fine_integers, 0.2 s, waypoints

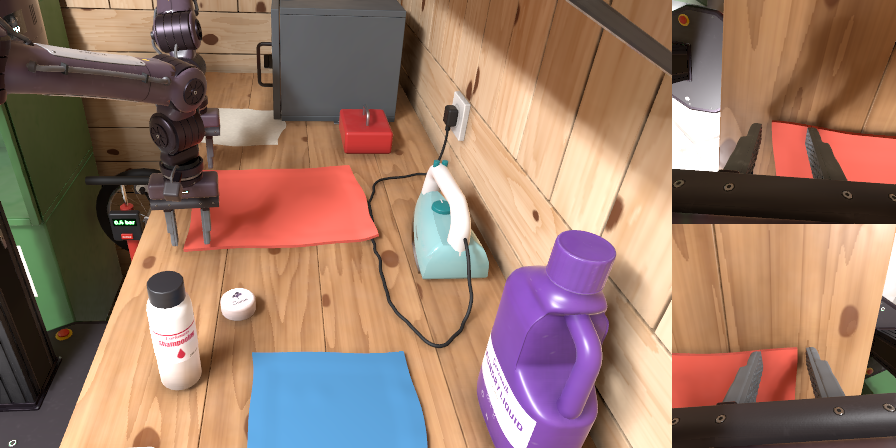R 441 -250 29, 0 0 -100, -100 -9 0, 45. L 414 42 29, 0 0 -100, 100 8 -1, 45. Camera 614 -1043 584, 9 83 -55, 100 -8 4
44113,-25027,2923,23163,-21125,-1,4464,41398,4153,2916,-21246,-23115,80,4544

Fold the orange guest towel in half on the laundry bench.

44109,-25027,2523,23219,-21193,-55,4464,41394,4152,2916,-21137,-23204,-38,4584
